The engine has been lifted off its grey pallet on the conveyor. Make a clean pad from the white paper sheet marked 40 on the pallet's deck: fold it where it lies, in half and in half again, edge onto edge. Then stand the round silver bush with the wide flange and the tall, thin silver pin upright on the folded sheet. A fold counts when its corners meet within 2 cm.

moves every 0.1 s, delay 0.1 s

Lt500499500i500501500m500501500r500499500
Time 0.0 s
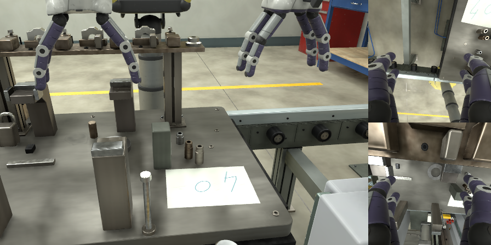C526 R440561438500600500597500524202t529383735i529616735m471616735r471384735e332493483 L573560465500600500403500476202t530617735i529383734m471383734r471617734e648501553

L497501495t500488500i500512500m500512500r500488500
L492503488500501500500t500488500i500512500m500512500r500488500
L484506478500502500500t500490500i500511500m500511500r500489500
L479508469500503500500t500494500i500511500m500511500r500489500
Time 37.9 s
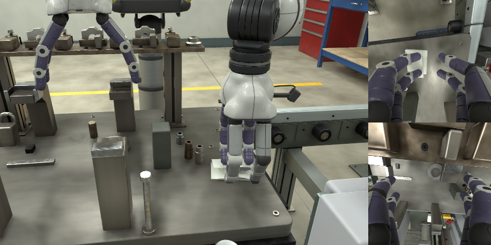C526 R440561438500600500597500524202t529383735i529616735m471616735r471384735e332494483 L535604400500600499499499400049t529537734i529462735m471462735r471537734e575515511

L500496503501502500500
L500498501
L500499500
hold
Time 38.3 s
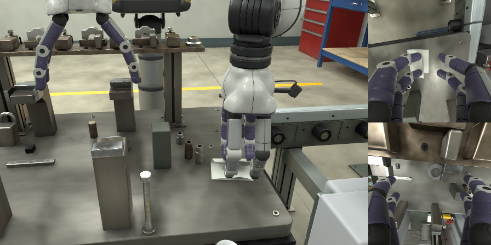C526 R440561438500600500597500524202t529383735i529616735m471616735r471384735e332494483 L535602401500600500496500400049t529537734i529463735m471463734r471537734e577514511

hold
L500492500t500489500i500512500m500512500r500489500
L500485500
L500478500t500488500i500512500m500512500r500488500
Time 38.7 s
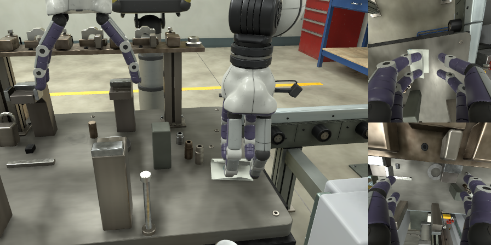C526 R440561438500600500597500524202t529383735i529616735m471616735r471384735e332494483 L535601401500600500496500400043t529534734i529465735m471465735r471535734e576513511

L500478503500501500500t500499500i500501500m500501500r500499500
L499483510t500493497i500511496m500511496r500489496
L500489518t500495500i500505500m500505500r500495500
L500496523t500497501i500503501m500503501r500497501
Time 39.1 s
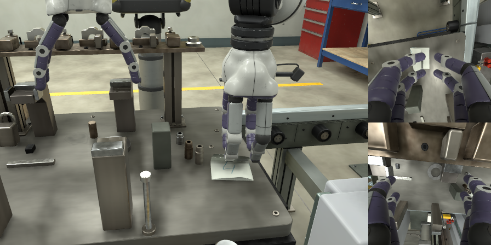C526 R440561438500600500597500524202t529383735i529616735m471616735r471384735e332494483 L535593402501600499496499400022t529524734i529477734m471477734r471524734e581510511

L500500524t500499502i500499502m500499502r500500502
L500501522t500491497i500514495m500514495r500486495
L500501518t500499500i500501500m500501500r500499500
L500500510i500497501m500497501
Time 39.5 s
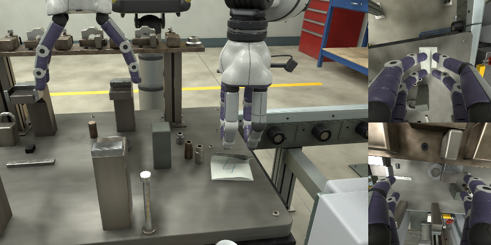C526 R440561438500600500597500524202t529383735i529616735m471616735r471384735e332494483 L535591412501600498496498400009t529518734i529483734m471483734r471517733e592512515

hold
hold
Lt500501500
L500501501t500495500i500505500m500504500r500496500
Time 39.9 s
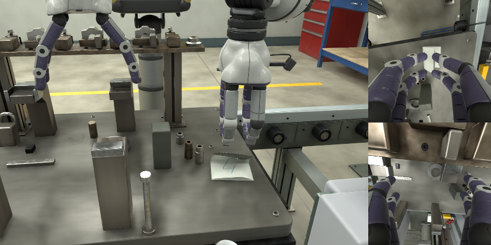C526 R440561438500600500597500524202t529383735i529616735m471616735r471384735e332494483 L535591414500600499496499400013t529519734i529481734m471481734r471519734e594513516

L499507503t500495500
L498513505t500495500i500505500m500505500r500496500
L498517506t500495500i500505500m500505500r500496500
L498517506t500495500i500505500m500505500r500496500
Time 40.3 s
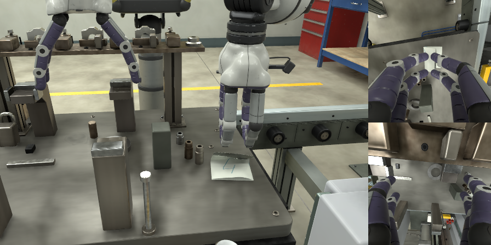C526 R440561438500600500597500524202t529383735i529616735m471616735r471384735e332494483 L534594415500600500496500400004t529514734i529485734m471484734r471516734e594514517

L499516504t500496500i500505500m500505500r500496500
L500515500r500495500
L500512496t500496499i500505498m500504499r500496499
L499512495t500491496i500512494m500511495r500490495
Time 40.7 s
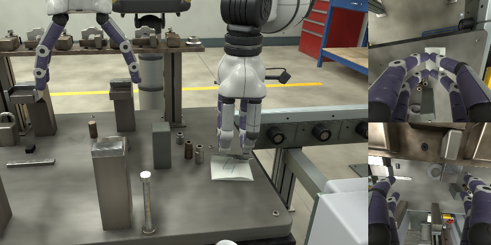C526 R440561438500600500597500524202t529383735i529616735m471616735r471384735e332494483 L534601417500600500496500400000t529511735i529488735m471489735r471512735e595518518

L499511493t500481491i500527487m500526487r500476488
L500510492t500472485i500539478m500538478r500463479
L500508491t500471484i500541476m500539477r500461478
L500508491t500472485i500541477
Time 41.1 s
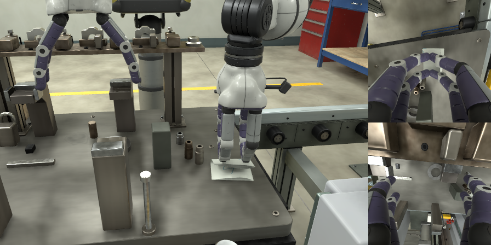C526 R440561438500600500597500524202t529383735i529616735m471616735r471384735e332493483 L534605414500600501496501400000t529509734i529490734m471491734r471510734e591519516

L499508491
L499508491
L500505494
hold
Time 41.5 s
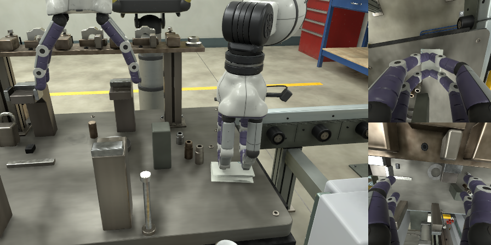C526 R440561438500600500597500524202t529383735i529616735m471616735r471384735e332493483 L533609410500600501495501400000t529508734i529490734m471491734r471510733e586519515

L500500500
hold
hold
L500501497
